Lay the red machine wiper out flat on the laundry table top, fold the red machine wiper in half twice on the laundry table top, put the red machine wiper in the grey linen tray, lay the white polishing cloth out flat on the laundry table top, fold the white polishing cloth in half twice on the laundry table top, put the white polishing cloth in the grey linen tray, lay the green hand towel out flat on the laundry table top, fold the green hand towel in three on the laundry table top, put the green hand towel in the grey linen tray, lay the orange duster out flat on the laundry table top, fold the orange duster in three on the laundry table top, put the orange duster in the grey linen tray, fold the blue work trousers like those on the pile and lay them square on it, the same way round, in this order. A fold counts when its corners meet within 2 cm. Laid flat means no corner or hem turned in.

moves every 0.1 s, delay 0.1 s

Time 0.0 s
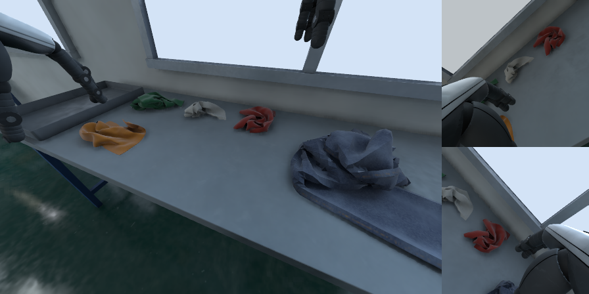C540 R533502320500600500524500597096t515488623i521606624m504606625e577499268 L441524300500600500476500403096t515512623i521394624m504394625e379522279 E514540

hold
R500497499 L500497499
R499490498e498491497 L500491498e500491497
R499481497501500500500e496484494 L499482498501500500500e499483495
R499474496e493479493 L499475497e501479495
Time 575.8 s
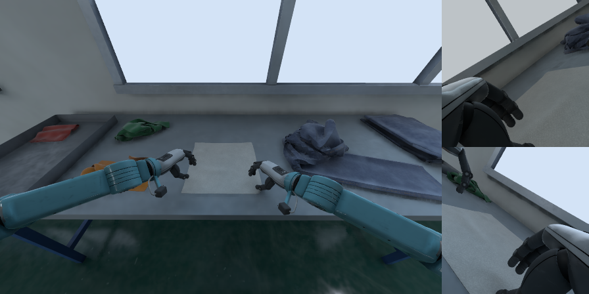C540 R532610334465589529466459585035t515522624i521572625m504572625e616581256 L470602341536589528465541415036t515479624i522428626m504428625e383567268 E500540

R501504498
R501503499t499497500
R500497500t499495500e502494503
R498491502e502493506
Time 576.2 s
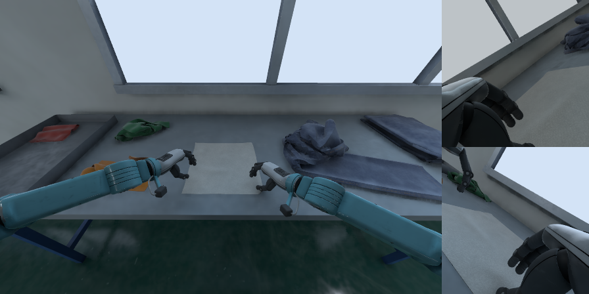C540 R532610333465589529466459585034t516523624i521572625m504572625e617580256 L470602341536589528466541415036t515479624i522428626m504428625e383567268 E500540

R497486503e500494506
R497486502t500500501e500496505
R498490501t500501500
hold
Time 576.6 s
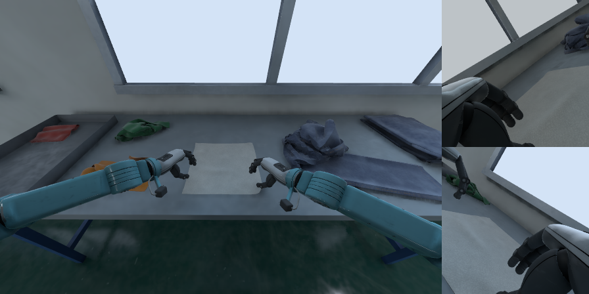C540 R531605334465589529466459585037t515520625i521572625m504572625e617578258 L470602341536589528466541415036t515479624i522428626m504428625e383567268 E500540

Rt500501500
hold
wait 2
R500501502500501501500 L516501506
R499501503499503501500 L533502512
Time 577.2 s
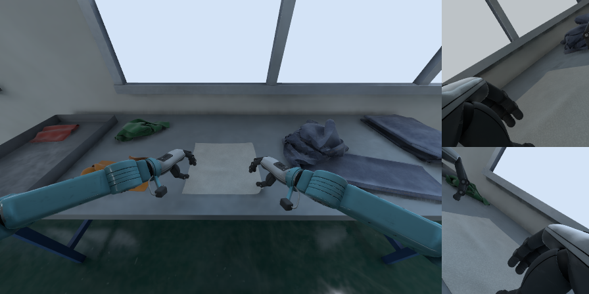C540 R531605334465589529466459585036t515521625i521572625m504572625e617578259 L471602341536589528466541415036t515479624i522428626m504428625e383567268 E500540

R498501504499504500500 L541502514
R497501503499505500500 L540501513
R497501503499505500500 L539500512e534508523
R498501503499504500500 L540501512e535506522
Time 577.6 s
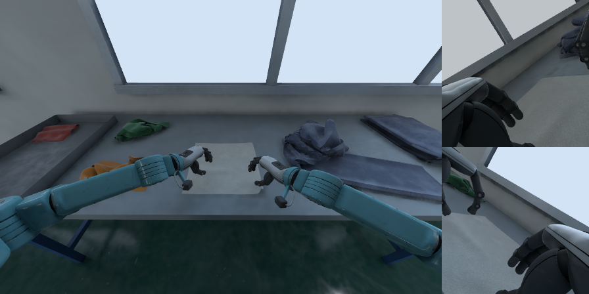C540 R531605336466589530472460587036t515521625i521572625m504572625e615580259 L488603347536589528465540415036t515479624i522428626m504428625e395572277 E500540

R498501503499504500500 L540503512e536507520
R498502503499505500500 L540504511e538508517
R498502504499505500500 L540503512e539506515
R498502504499504500500 L538504512e538504512
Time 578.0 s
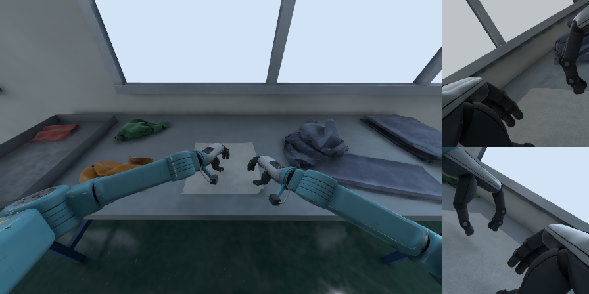C540 R530606337468590530479462590036t515521625i521572625m504572625e611584261 L507604352536589528465540415036t515479624i522427626m504428625e414575287 E500540

R498505502 L527511509e528506506
R499509500 L514516504e516509500
R500509499 L505514501e507508498
L501507501e502504498
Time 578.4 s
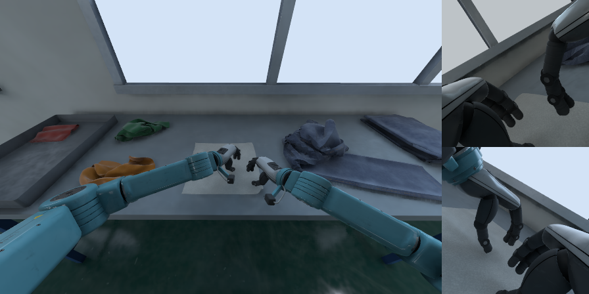C540 R529608338469590530480462591036t515521625i521572625m504572625e610585261 L514609355536589528465540415036t515479624i522427626m504428625e422577289 E500540

R501503500 L500504500e500502499
R501503499 L500504500
R504503496 L500504500
R507501492 Lt499503501
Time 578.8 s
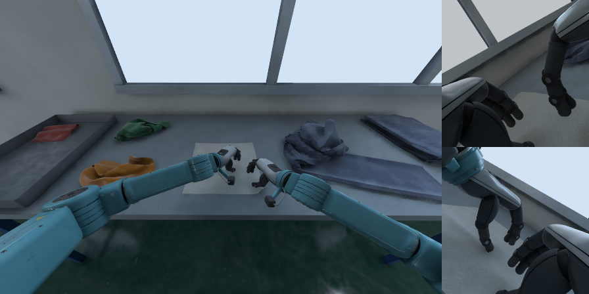C540 R530610337469590531480462590036t515521624i521572625m504572625e611585260 L515610355536589528466541415034t516476624i522427626m504428625e423578289 E500540

R509501490
R509501491 Lt499504501
R508501493 Lt499505501
R507501494t499498500
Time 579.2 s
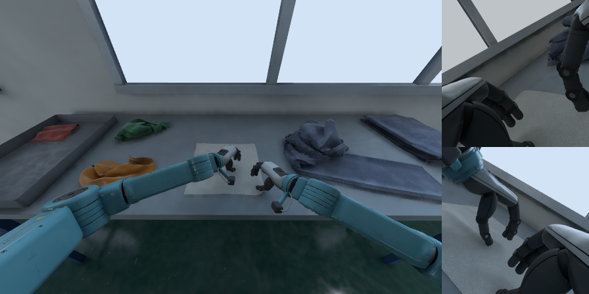C540 R533610334469590531480462590035t516522624i521572625m504572625e613584257 L515610355536589528466541415034t516476624i522427626m504428625e423578289 E500540

R506501495 Lt499506501
R505502495t499497500
R505502494 Lt499507501
R505501494t499496500 Lt498507501
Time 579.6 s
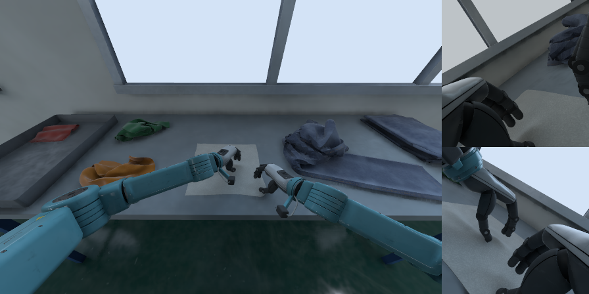C540 R535610331468590531480462590033t516524624i521572625m504572625e616583254 L515610355536589528466541415034t516477624i522427626m504428625e423578289 E500540

R506501494t498494501
R507500494 Lt497507501
R507500493t498494501
R506500494 L499505500
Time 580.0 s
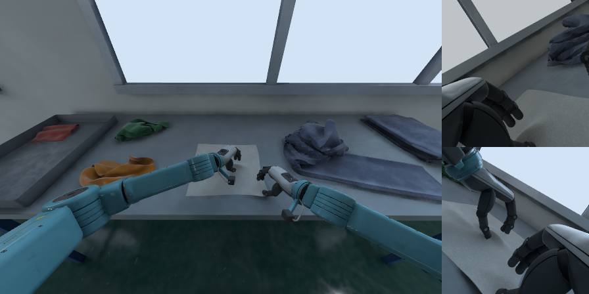C540 R538610329469590531480462590034t516523624i521572625m504572625e618581251 L515610355536589528466541415035t516478625i522427626m504428625e423578289 E500540

R502495499 Lt496507500
R497488505t498495500 Lt496508500
R494484509t499498500
R494485509t501502500
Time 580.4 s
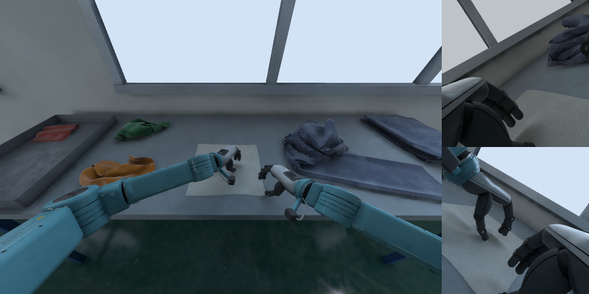C540 R538606329469590530480462591040t514517625i521572625m504572625e619580252 L515610355536589528466541415036t516478624i522427626m504428625e423578289 E500540

R497491506t501503500
Rt501503500
hold
Lt496508501
hold
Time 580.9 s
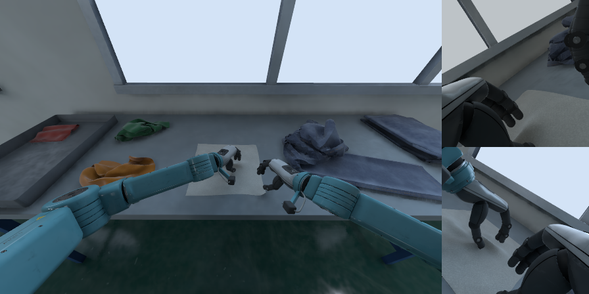C540 R537604331469590531480462590036t515521625i521572625m504572625e618579254 L515610355536589528466541415036t515478625i522427626m504428625e423578289 E500540

hold
Lt496509500
R499500501
Lt496509500
R500500501
R500500501
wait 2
R495510504
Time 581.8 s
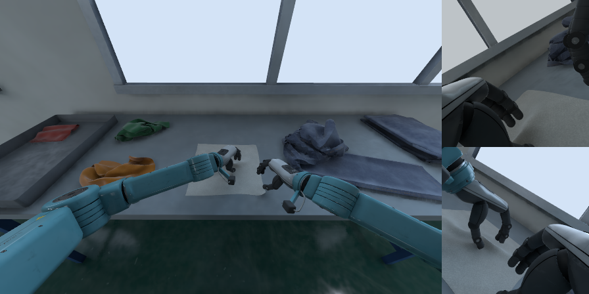C540 R537603331469590531480462590036t515521625i521572625m504572625e618579254 L515610355536589528466541415037t515479624i522427626m504428625e423578289 E500540

R492518507
R496517503
R503511496 Lt497508501
R505507495
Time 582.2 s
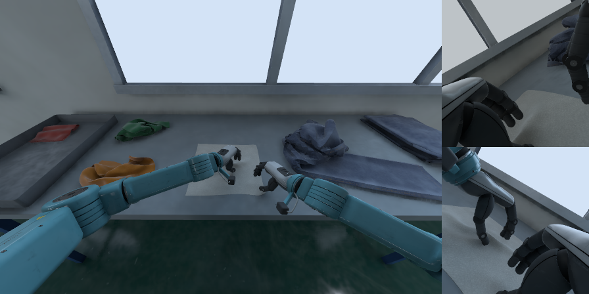C540 R535609332469590530480463591036t515521625i521572625m504572625e616583255 L515609355536589528466541415037t515479624i522427626m504428625e423578289 E500540

R503505497
R502504499
Lt498508501
Rt499496500
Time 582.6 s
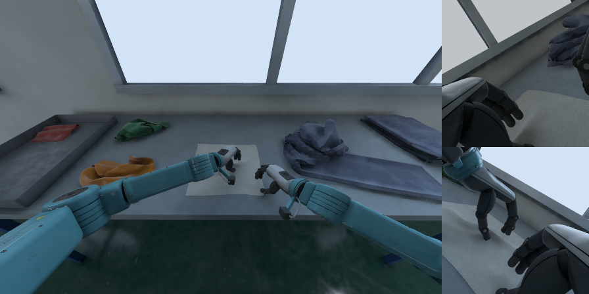C540 R536610331468590531480462590033t516524624i521572625m504572625e617583253 L515609355536589528466541415037t515479625i522427626m504428625e423578289 E500540

hold
Rt498495500 Lt498508500
Rt498494501
hold
Rt497493501
hold
Rt497493501 Lt498507501
Rt497492501
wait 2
Rt497492501
hold
Rt497492500
Rt497491500
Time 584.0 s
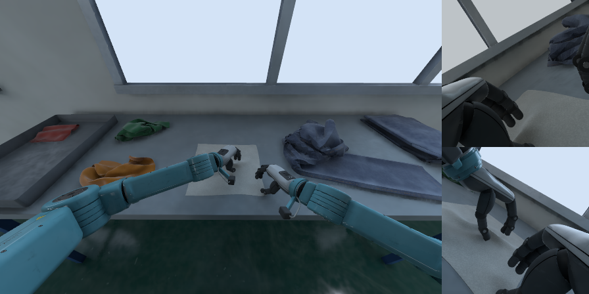C540 R536610331468590531480462590035t515522624i521572625m504572625e617583253 L515610355536589528466541415036t515479624i522427626m504428625e423578289 E500540

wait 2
R500503500 L499505500
R500499501t497492501 L499500500
R499494501 L498495500
R498489502e500494507 L498490500
R497487503t500499500 L495487499t499501500
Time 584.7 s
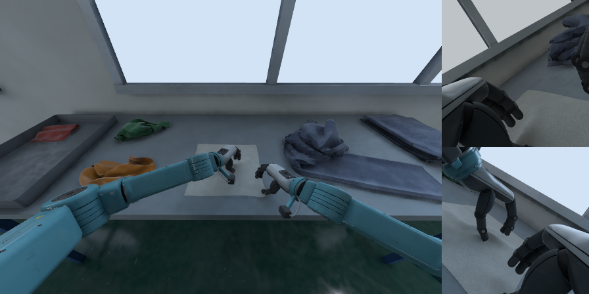C540 R536608331469590530480463591042t513515625i521572625m504572625e617581254 L514608355536589528465540415042t514485625i522427626m504428625e422577289 E500540

R496490505500498500500t502505500 L481489492t501495499
R495495507501496500500t502507499 L464494484t502494499
R494496508502494500500 L456497480e455496483
R494497508501494500500t501503500 L456497480e456493481
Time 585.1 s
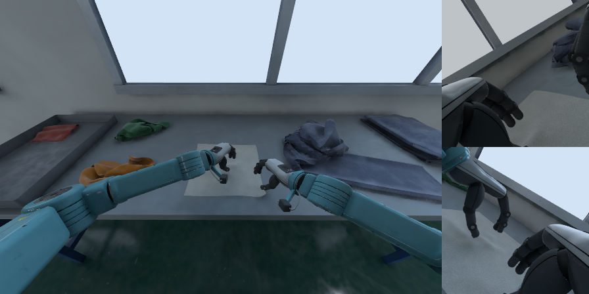C540 R535605333468590530478462590039t514518625i521572625m504572625e616580256 L506604351536589528466541415039t514482624i522427626m504428625e414576287 E500540

R495497509501494500500t501501500 L457497480t500499500e458492478
R495497509501494500500 L456497481t500499500e459490475
R495497508502494500500 L455497481e459488472
R495498508501495500500 L457498481e463487472
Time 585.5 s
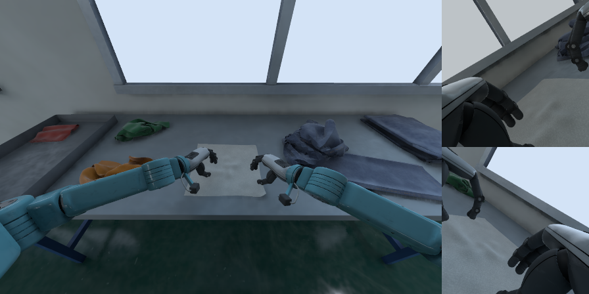C540 R532604337465589529470460587036t515521624i521572625m504572625e616578260 L488603343536589529466541416037t515480624i522427626m504428625e396573278 E500540

R497499505501497500500 L473499487e477491481
Le492496493
hold
hold
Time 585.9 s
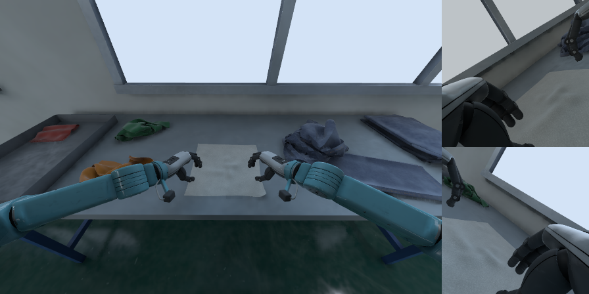C540 R531603339464589528465459584036t515521624i521572625m504572625e615577261 L476602338536589528466541415037t515479624i522427626m504428625e386570270 E500540

hold
R504501491
R508503482
R509503478 L500500500
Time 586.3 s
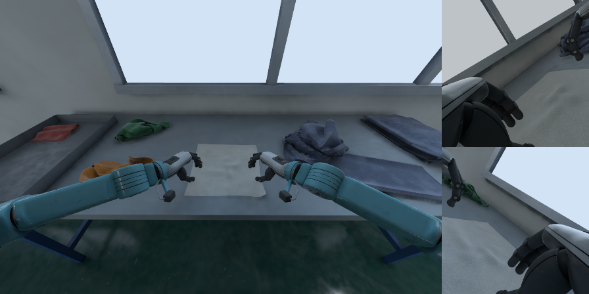C540 R532603336464589528465459584036t515521624i521572625m504572625e618577258 L476602338536589528465541415037t515479624i522427626m504428625e386569269 E500540

R508503480
R507506486
R505509492
R504510495
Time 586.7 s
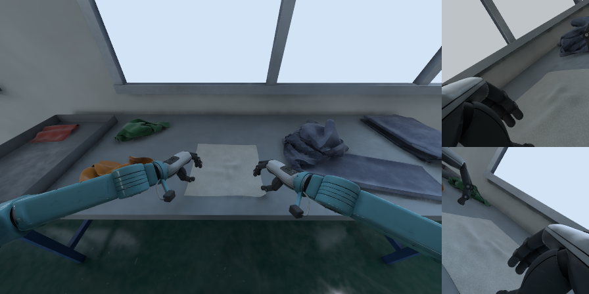C540 R535605329464589529466459584036t515521624i521572625m504572625e621576253 L476602338536589528465541415037t515479624i522427626m504428625e386569270 E500540

R503510496
R503510495
R503509495
R502507497
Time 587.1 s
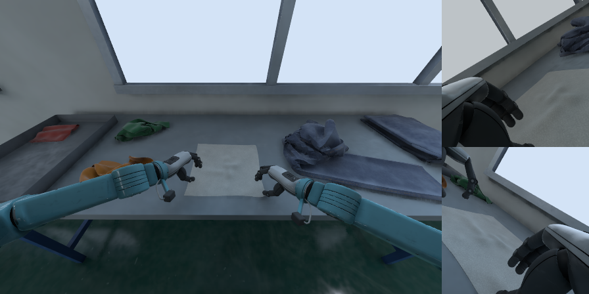C540 R536609327464589529466459584036t515521624i521572625m504572625e622577250 L476602338536589528466541415037t515479624i522427626m504428625e386569270 E500540

R501505499
hold
R500504500
Rt499497501
